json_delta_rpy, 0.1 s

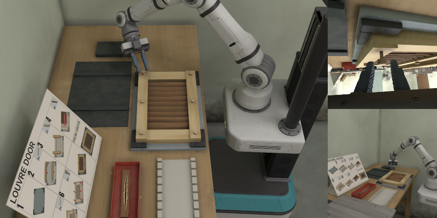R 526 -50 63, -36 76 -54, -90 -43 0, 27. Base. Camera 374 1135 1175, 3 -66 -75, -100 -5 0

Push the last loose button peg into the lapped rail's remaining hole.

{"arm": {"position": {"x": -0.3, "y": 0.1, "z": 1.5}, "rotation": {"roll": -2.5, "pitch": -1.1, "yaw": 0.0}}}
